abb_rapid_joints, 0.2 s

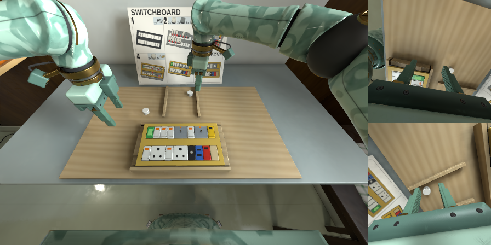R joints 117 10 -101 63 137 -106 8, 628 -58 887, -2 0 -100, -98 22 1, 42. L joints 123 52 -95 124 139 -111 17, 449 206 920, 0 -1 -100, 100 0 0, 59. Torso joints 178. Base. Head 0 54. Camera 215 1 1199, 58 0 -81, 0 -100 0
T_ROB_R: MoveAbsJ [117.0,9.7,-100.9,62.9,137.4,-105.9,7.9], vmax, fine, tool0;
T_ROB_R: g_MoveTo 41.9;
T_ROB_L: MoveAbsJ [123.3,52.2,-94.6,123.5,139.3,-110.8,17.2], vmax, fine, tool0;
T_ROB_L: g_MoveTo 59.5;
Set_torso [177.9];
Set_base [0.0,0.0,0.0];
Set_head [0.0,54.4];

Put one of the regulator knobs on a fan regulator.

T_ROB_R: MoveAbsJ [114.3,2.0,-100.3,49.5,135.9,-106.1,4.7], vmax, fine, tool0;
T_ROB_L: MoveAbsJ [123.9,55.9,-94.7,121.7,140.7,-113.7,13.4], vmax, fine, tool0;
Set_base [0.1,0.0,0.0];
